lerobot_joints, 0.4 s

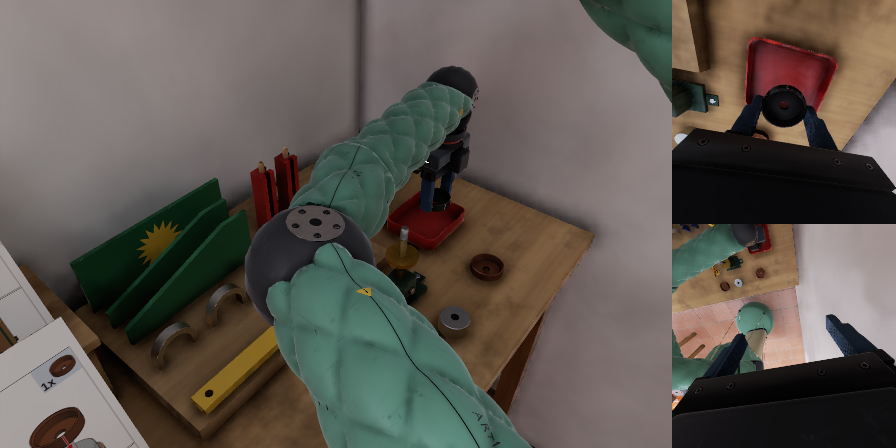R joints 127 -20 69 95 48 115 88, 503 -541 681, 0 0 -100, 0 -100 0, 110. L joints 92 -18 -97 61 -86 84 -102, 709 -448 81, 0 0 -100, -2 -100 0, 57. Torso joints 585. Camera 352 269 668, 50 -59 -64, -77 -64 -2
{"right_j1.pos": 127.2, "right_j2.pos": -19.5, "right_j3.pos": 68.8, "right_j4.pos": 95.0, "right_j5.pos": 48.2, "right_j6.pos": 115.1, "right_j7.pos": 87.9, "right_grip.pos": 100, "left_j1.pos": 91.7, "left_j2.pos": -18.4, "left_j3.pos": -97.0, "left_j4.pos": 61.4, "left_j5.pos": -85.5, "left_j6.pos": 84.1, "left_j7.pos": -101.9, "left_grip.pos": 52, "t1.pos": 585.0}

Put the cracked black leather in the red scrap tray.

{"right_j1.pos": 127.2, "right_j2.pos": -19.6, "right_j3.pos": 68.8, "right_j4.pos": 95.0, "right_j5.pos": 48.2, "right_j6.pos": 115.1, "right_j7.pos": 87.9, "right_grip.pos": 100, "left_j1.pos": 88.6, "left_j2.pos": -19.3, "left_j3.pos": -99.3, "left_j4.pos": 59.8, "left_j5.pos": -87.3, "left_j6.pos": 81.5, "left_j7.pos": -102.3, "left_grip.pos": 43, "t1.pos": 585.1}
